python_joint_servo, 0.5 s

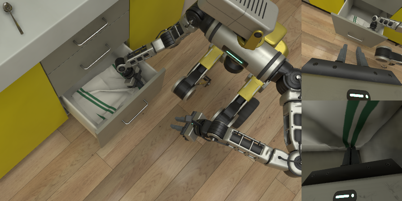R joints -2 20 18 59 43 -95 34, 230 -339 177, -24 55 -80, -91 -41 0, 2. L joints 82 42 -92 118 84 -41 -3, 398 -12 560, 14 -70 -70, -98 -20 0, 28. Torso joints 7. Camera 829 137 1765, -33 -22 -92, -68 73 6
right.servo_j([-0.036, 0.341, 0.320, 1.038, 0.750, -1.662, 0.596])
right.gripper.move(0.002)
left.servo_j([1.438, 0.737, -1.610, 2.062, 1.465, -0.712, -0.059])
left.gripper.move(0.028)
torso.move(0.007)

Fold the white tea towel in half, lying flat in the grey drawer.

right.servo_j([-0.088, 0.340, 0.329, 1.194, 0.753, -1.734, 0.650])
